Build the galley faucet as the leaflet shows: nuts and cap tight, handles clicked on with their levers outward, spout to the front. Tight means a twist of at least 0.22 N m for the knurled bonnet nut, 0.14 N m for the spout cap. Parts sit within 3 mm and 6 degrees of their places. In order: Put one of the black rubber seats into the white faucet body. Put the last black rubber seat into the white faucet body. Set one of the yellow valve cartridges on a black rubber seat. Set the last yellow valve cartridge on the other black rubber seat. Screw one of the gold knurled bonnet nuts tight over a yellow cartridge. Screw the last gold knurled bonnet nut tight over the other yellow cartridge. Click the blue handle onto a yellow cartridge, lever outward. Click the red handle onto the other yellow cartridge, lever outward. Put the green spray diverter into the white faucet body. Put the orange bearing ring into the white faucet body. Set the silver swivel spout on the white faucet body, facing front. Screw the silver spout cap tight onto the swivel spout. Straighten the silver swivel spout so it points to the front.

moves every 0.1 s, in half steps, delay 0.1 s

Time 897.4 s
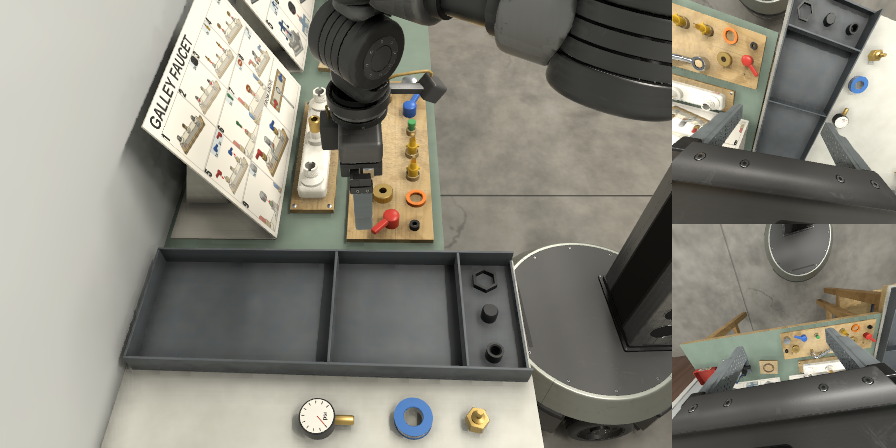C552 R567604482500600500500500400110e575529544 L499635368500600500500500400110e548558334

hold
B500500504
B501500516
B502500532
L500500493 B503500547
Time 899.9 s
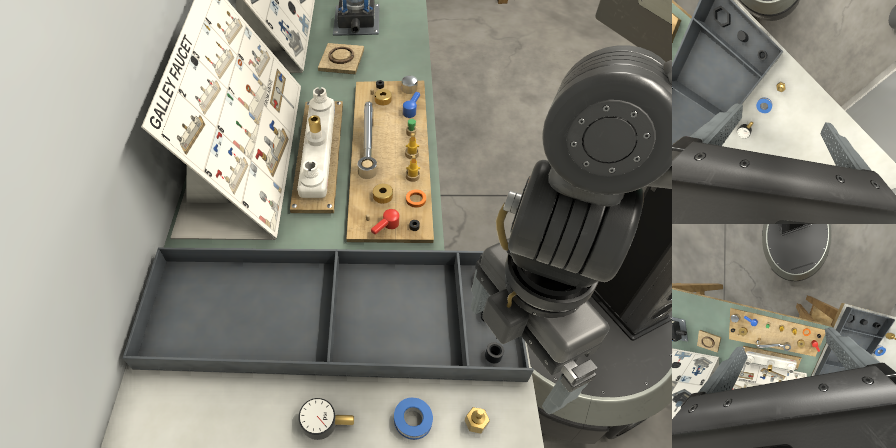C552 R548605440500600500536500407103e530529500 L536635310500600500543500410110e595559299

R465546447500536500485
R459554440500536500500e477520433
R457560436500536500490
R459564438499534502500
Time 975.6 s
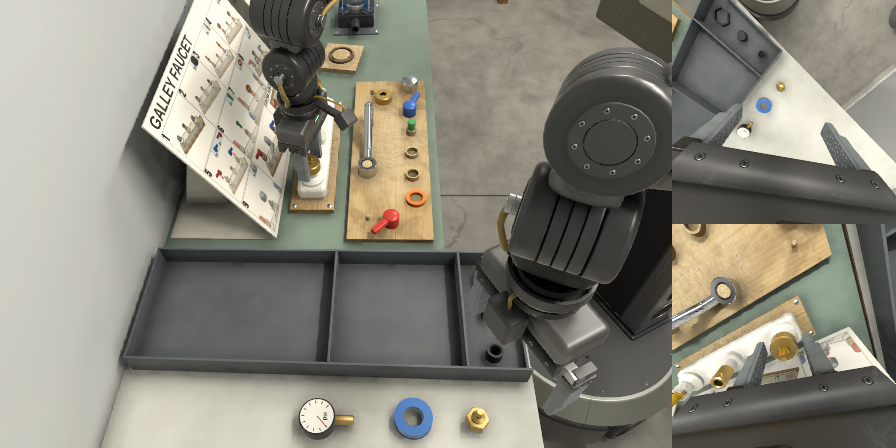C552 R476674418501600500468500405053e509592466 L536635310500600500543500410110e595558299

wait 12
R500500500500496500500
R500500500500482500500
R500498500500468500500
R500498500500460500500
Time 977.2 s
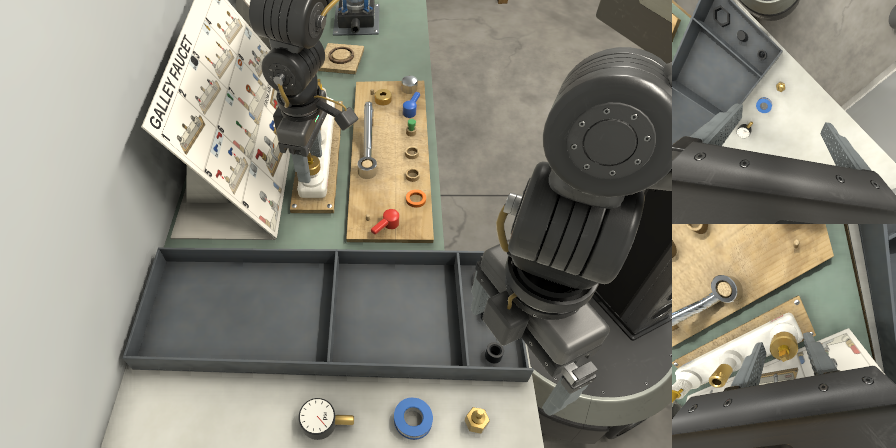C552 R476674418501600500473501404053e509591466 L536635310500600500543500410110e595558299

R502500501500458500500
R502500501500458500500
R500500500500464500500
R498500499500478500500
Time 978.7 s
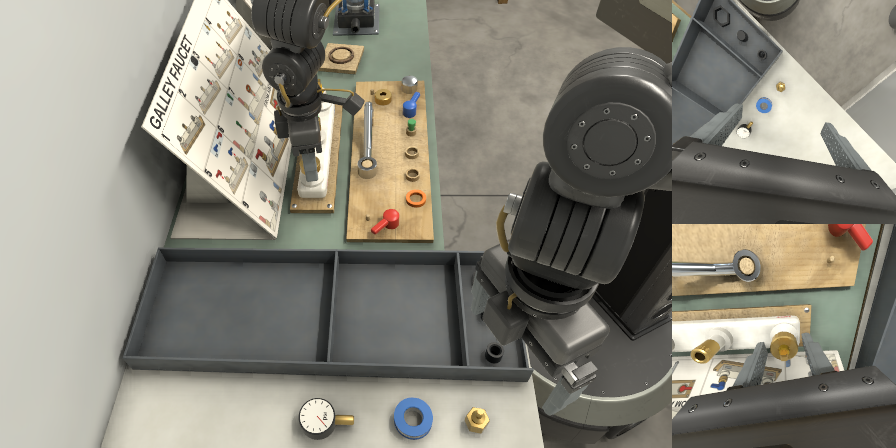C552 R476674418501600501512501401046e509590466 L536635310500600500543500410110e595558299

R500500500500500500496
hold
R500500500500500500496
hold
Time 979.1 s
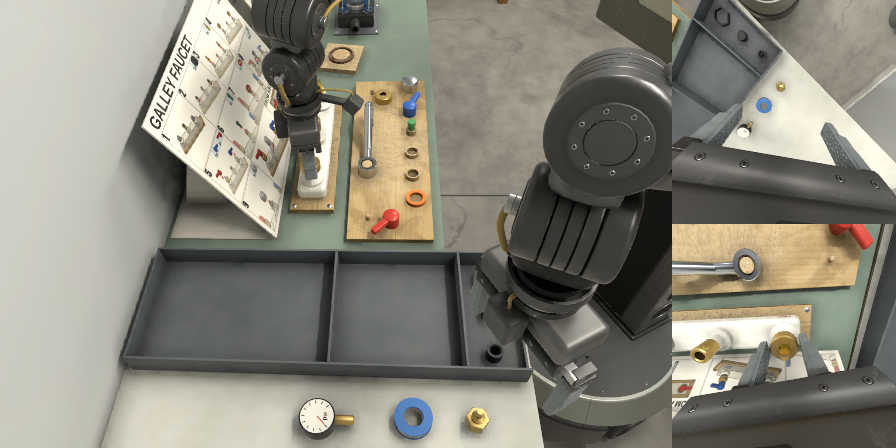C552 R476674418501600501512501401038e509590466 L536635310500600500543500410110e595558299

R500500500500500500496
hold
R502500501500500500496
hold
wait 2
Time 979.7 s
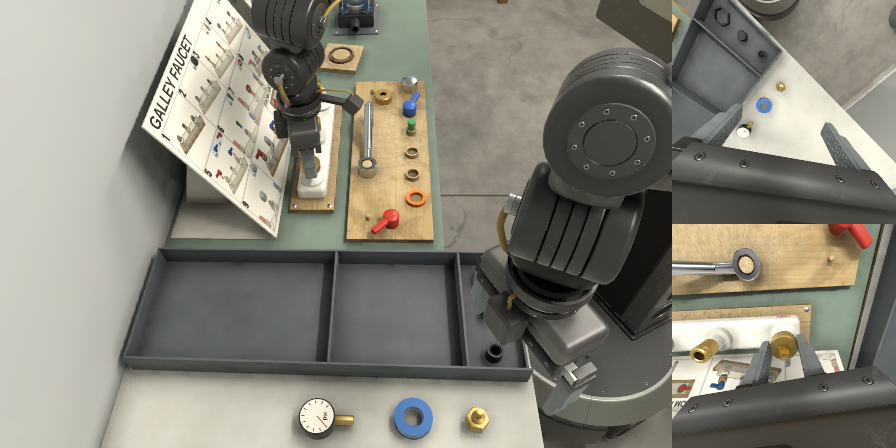C552 R476674418501600501512501401035e509590466 L536635310500600500543500410110e595558299

hold
R500500500
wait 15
R500500500500506500500
R500500500500524500500
R500500500500544500500
R500500500500550500500
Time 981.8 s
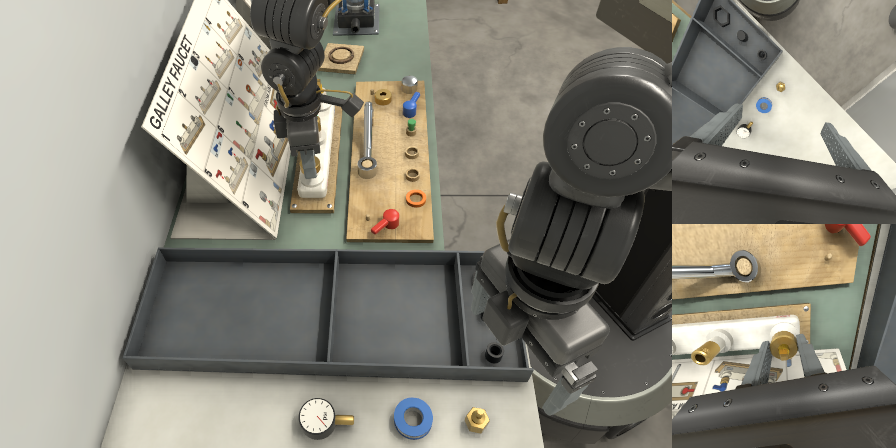C552 R476674418501600501505501400035e509590466 L536635310500600500543500410110e595558299

R500500500500532500500
hold
hold
R500500500500500500519
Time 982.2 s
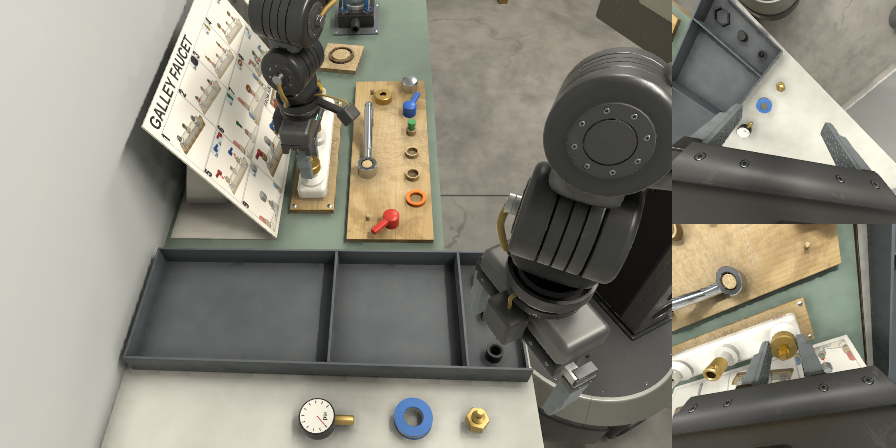C552 R476674418501600500481501402035e509592466 L536635310500600500543500410110e595558299

hold
hold
hold
hold
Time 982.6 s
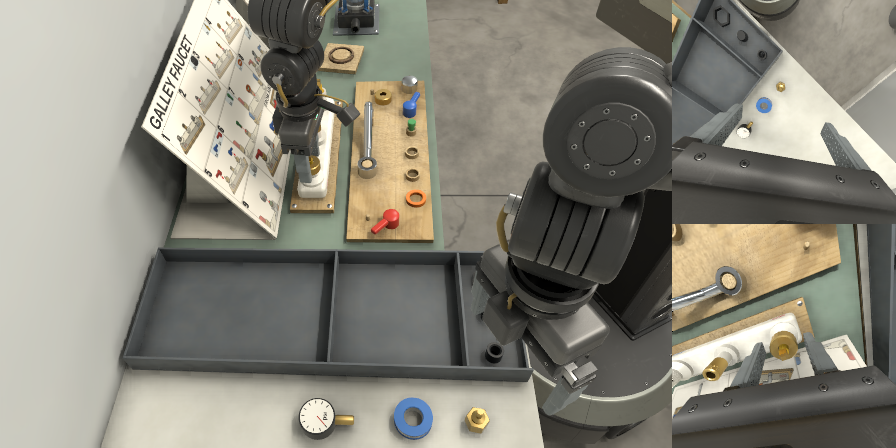C552 R476674418501600500481501402054e509592466 L536635310500600500543500410110e595558299

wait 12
R500500500500494500500
R500500500500472500500
R502498501500450500500
R502498501500438500500
R500500500500436500500
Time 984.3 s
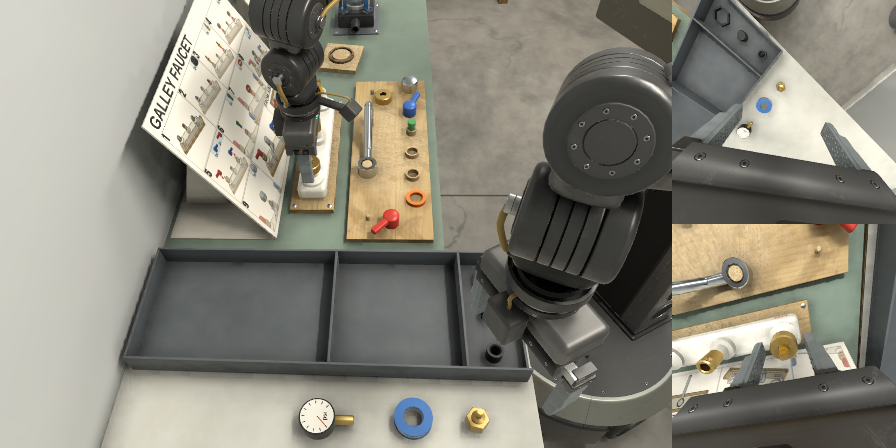C552 R476674418501600501500501400054e509591466 L536635310500600500543500410110e595558299

R500500500500436500500
R501500498500436500500
R500500500500436500500
R500500500500436500500
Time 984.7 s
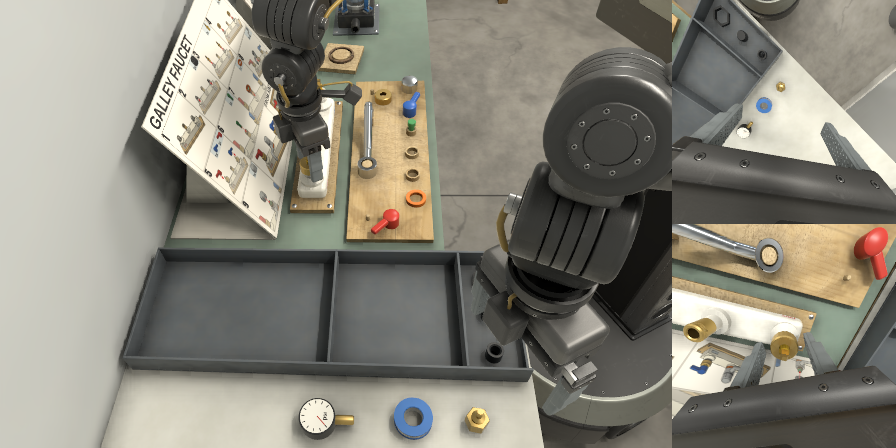C552 R476674418501600501545501411054e509589465 L536635310500600500543500410110e595558299

R502498501500436500500
R503498500500438500500
R500500500500436500500
R500500500500436500500
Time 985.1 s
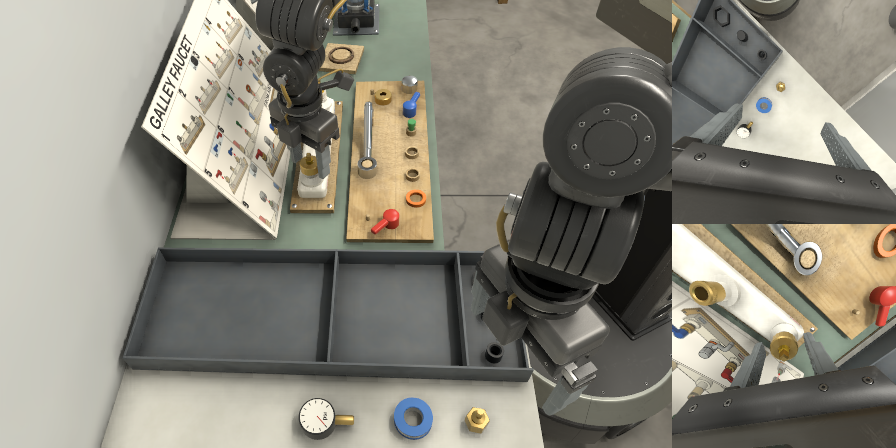C552 R476674418500600501580501440054e509587465 L536635310500600500543500410110e595558299

R500500500500436500500
R500500500500436500500
R500500500500438500500
R500498500500436500500
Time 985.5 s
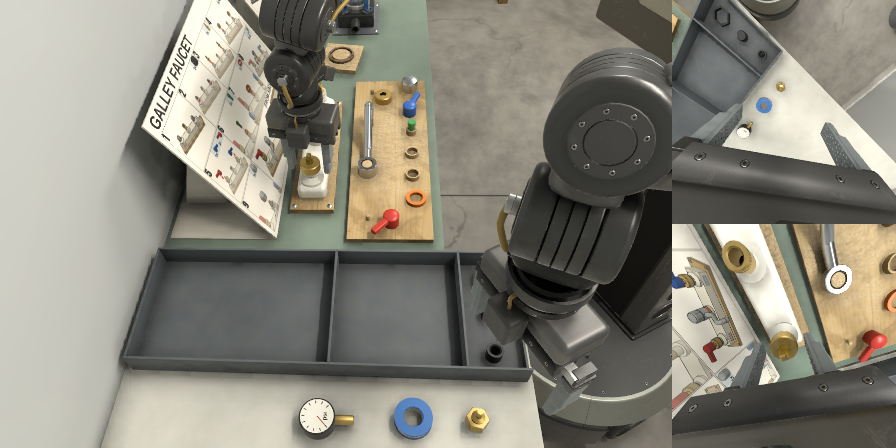C552 R476674418500600501598500482054e509585465 L536635310500600500543500410110e595558299

R500498500500438500500
R500500500500442500500
R500500500500464500500
hold
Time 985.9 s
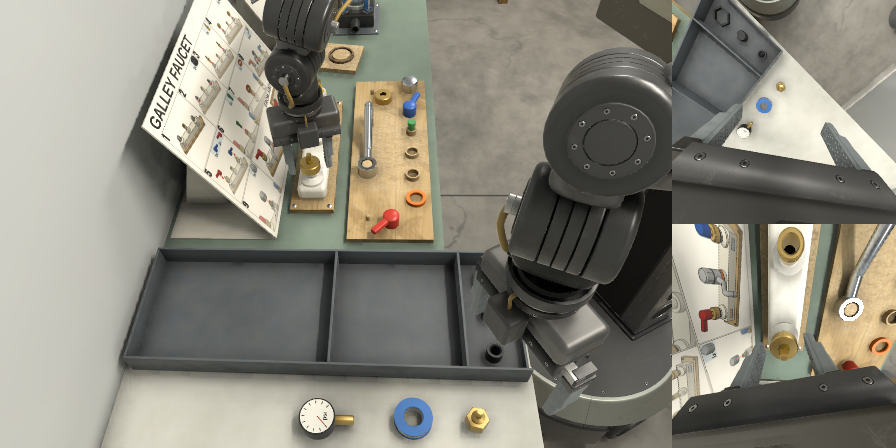C552 R476674418499600501596500527054e509583465 L536635310500600500543500410110e595558299

hold
R499500502
hold
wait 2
R500500500499500502496
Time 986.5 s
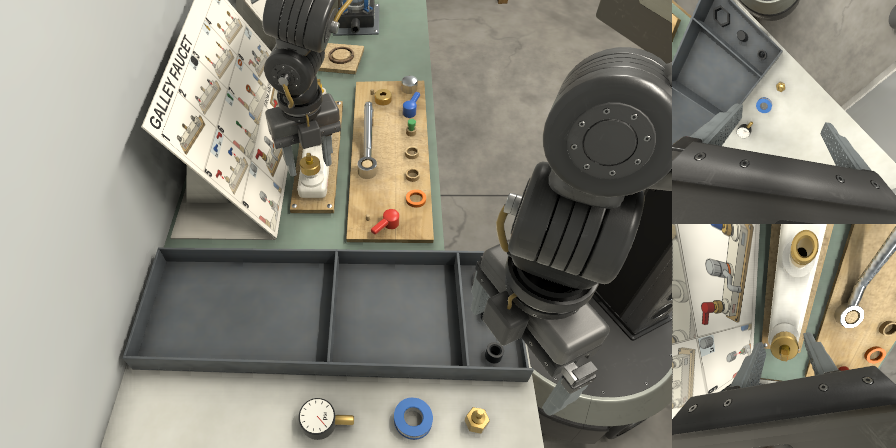C552 R476674418499600501595500532054e509583465 L536635310500600500543500410110e595558299

hold
R500498500500500500500
R500498500500500500496
R500500500500500500500
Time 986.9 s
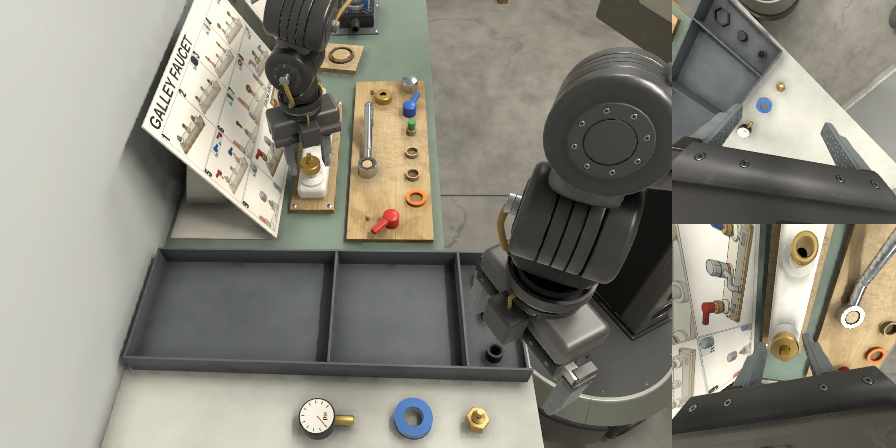C552 R476674418499600501595501532046e509583465 L536635310500600500543500410110e595558299

R502500501500500500496
hold
R500500500500500500496
hold
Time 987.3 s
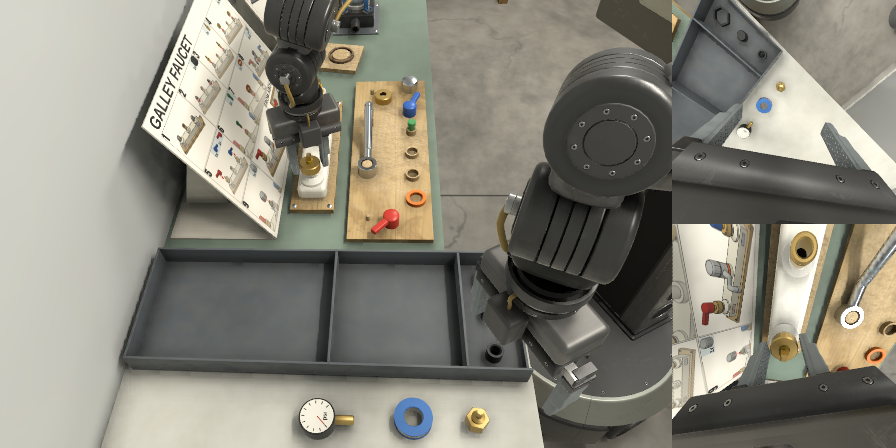C552 R476674419499600501595501532038e509583466 L536635310500600500543500410110e595558299

R501500498500500500496
hold
R500498500500500500496
hold
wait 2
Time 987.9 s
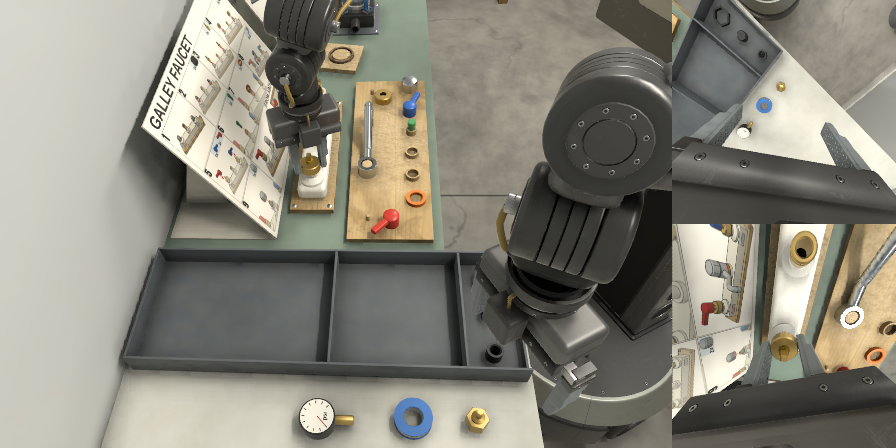C552 R476674419499600501595501532035e509583465 L536635310500600500543500410110e595558299

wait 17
R500498500500506500500
R500498500500534500500
R500498500500562500500
R500498500500574500500
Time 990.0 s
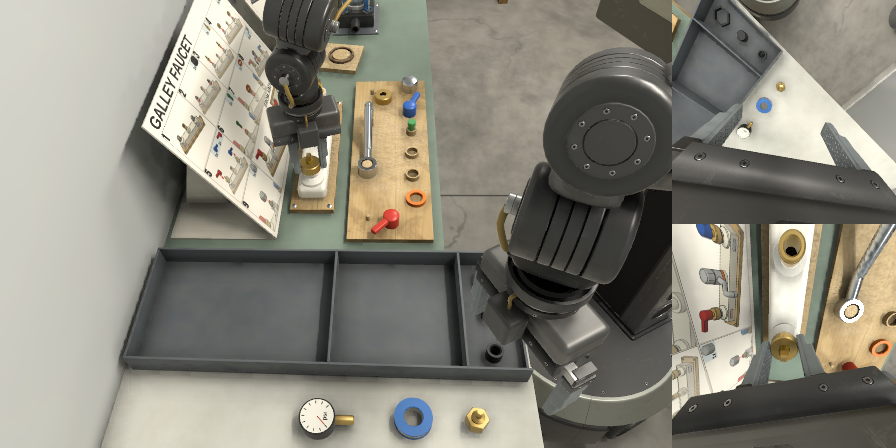C552 R476674419499600501599501517035e509584465 L536635310500600500543500410110e595558299

R501500498500578500500
R503500500500578500500
R503500500500576500500
R503500500500578500500
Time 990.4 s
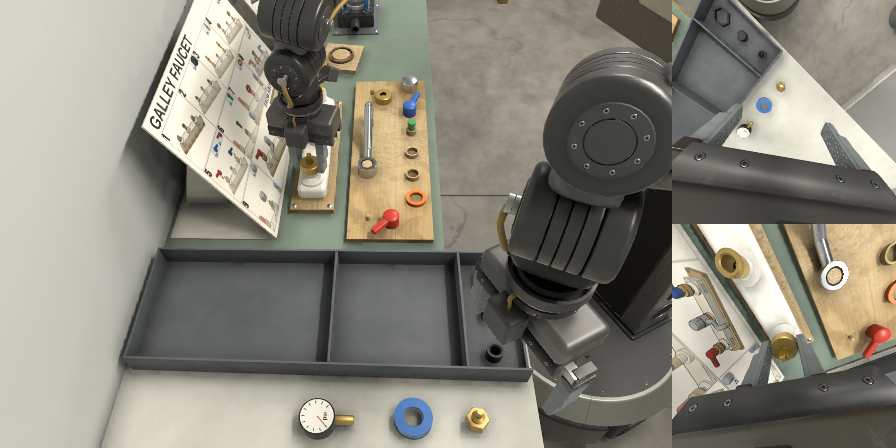C552 R476674419500600502593501463035e509587465 L536635310500600500543500410110e595558299

R500500500499578502500
R500500500499576502500
R500500500500576500500
R500498500500576500500
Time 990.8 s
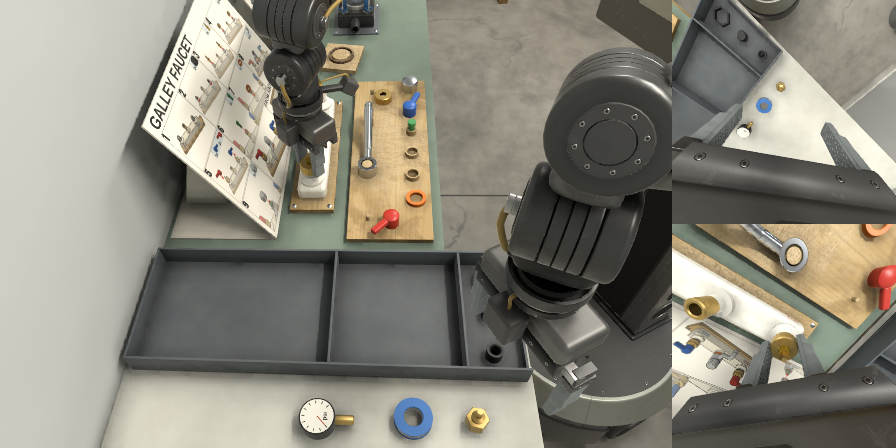C552 R476674418500600501559501419035e509591466 L536635310500600500543500410110e595558299

R500498500500578500500
R500500500500578500500
R500500500500576500500
R500500500499570502500
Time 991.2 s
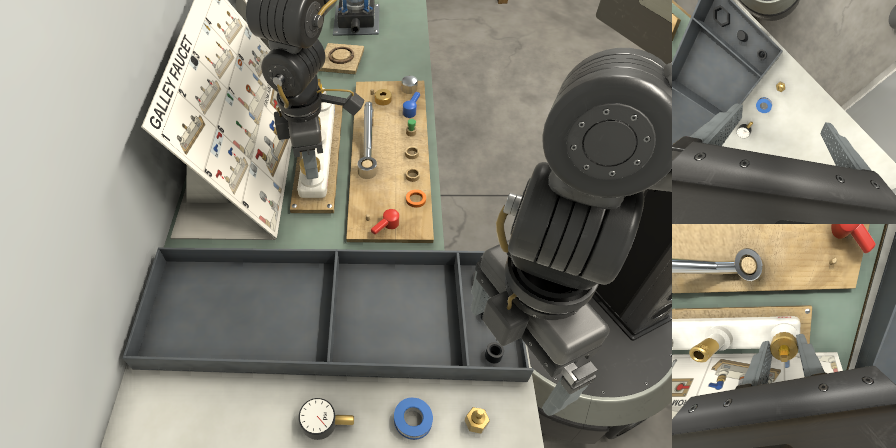C552 R477674418501600501507501400035e509593465 L536635310500600500543500410110e595558299

R500500500499544502500
hold
hold
R500500500500500500519
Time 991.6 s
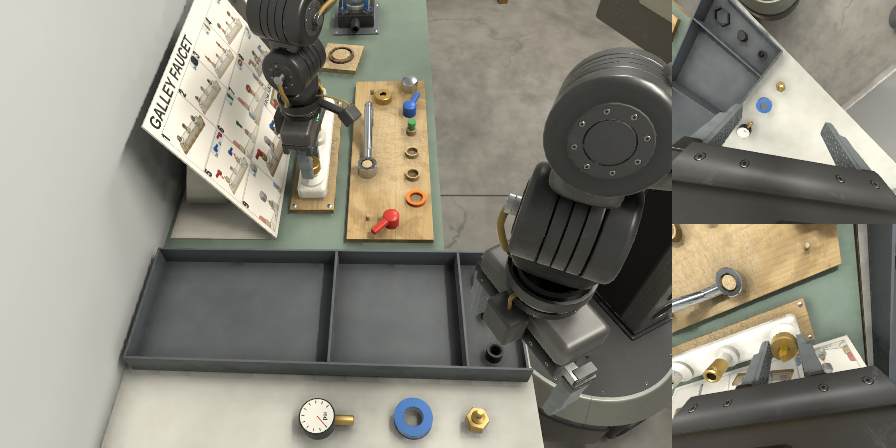C552 R477674418501600500481501402035e509594466 L536635310500600500543500410110e595558299

hold
hold
hold
hold
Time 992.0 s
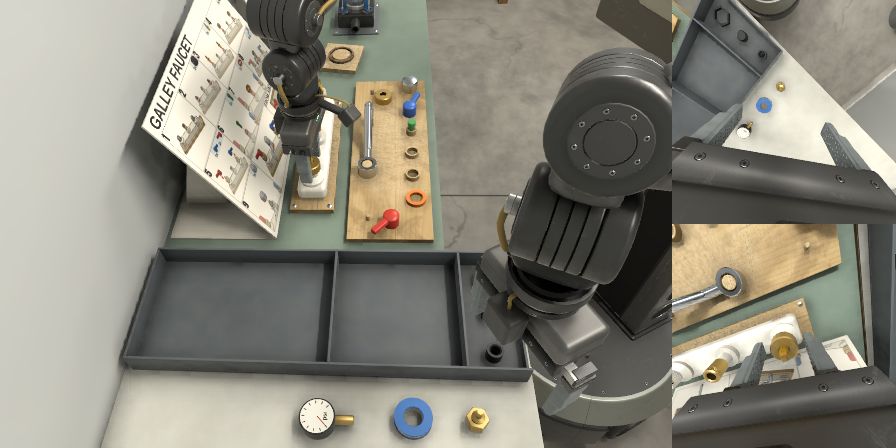C552 R476674418501600500481501402054e509594466 L536635310500600500543500410110e595558299

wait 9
R500500500500496500500
R500500500500478500500
R500498500500460500500
R500498500500452500500
